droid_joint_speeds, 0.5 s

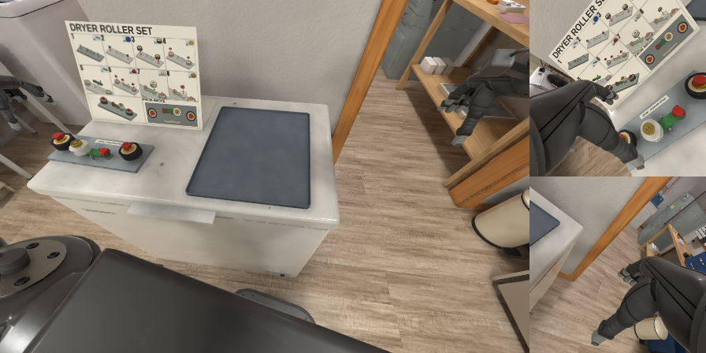R joints 134 56 -114 117 85 -72 60, 498 -211 1092, 0 0 -100, 100 0 0, 81, tips 13 -10 103, 18 89 104, 3 89 105, -11 90 102, -24 88 86. L joints 59 110 -58 76 115 -61 -27, 341 681 1026, 0 0 -100, -99 -13 0, 81, tips 13 11 103, 20 -89 104, 6 -89 106, -8 -34 56, -18 -33 50. Torso joints 659. Base. Camera 122 23 1320, 56 18 -81, 30 -95 0

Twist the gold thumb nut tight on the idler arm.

[0.00, 0.00, 0.00, 0.00, 0.00, 0.00, 0.00, 0.00, 0.000, 0.000, 0.000, 0.000, 0.000, 0.000, 0.000, 0.000, 0.000, 0.000, 0.000, 0.000, 0.000, 0.000, 0.000, 0.00, 0.00, 0.00, 0.00, 0.00, 0.00, 0.00, 0.00, 0.000, 0.000, 0.000, 0.000, 0.000, 0.000, 0.000, 0.000, 0.000, 0.000, 0.000, 0.000, 0.000, 0.000, 0.000, 0.000, 0.000, 0.000, 0.000]
